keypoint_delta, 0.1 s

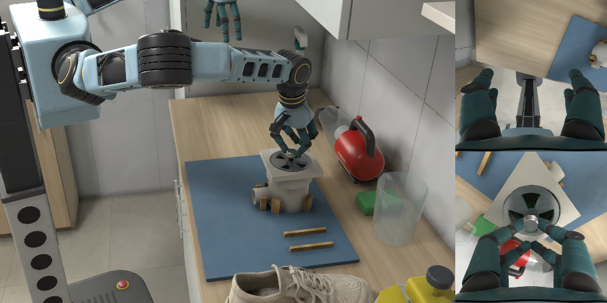R 162 620 1028, 13 97 18, -82 0 58, 18, tips 19 -18 131, 19 17 131, -19 6 127, -19 -7 128. L -15 444 1361, 0 100 0, 43 0 -90, 112, tips 19 66 131, 19 -66 131, -19 -66 131, -19 66 131. Camera 790, 0 53 85, 100 0 0

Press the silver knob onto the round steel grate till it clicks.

R501502501485500507509500491t500509496i500484494m500496498r500503498 L500500500
